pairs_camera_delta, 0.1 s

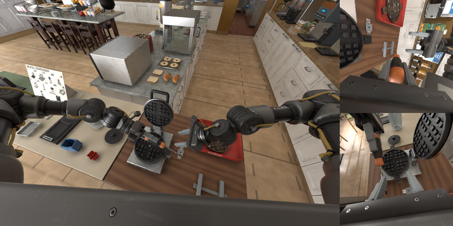R 46 125 546, -70 27 67, 30 -74 61, 54. L -74 130 533, 82 53 20, 44 -36 -82, 29. Base. Camera 1611, 0 -62 -78

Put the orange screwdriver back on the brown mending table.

R: position x=-29 y=-10 z=-27 rotation rx=-4.5 ry=+12.1 rz=-9.7 grip=+5 | L: position x=+1 y=+3 z=-1 rotation rx=-4.5 ry=+0.0 rz=-3.2 grip=-29 | base forward=+0 left=+0 turn_left=+0.0
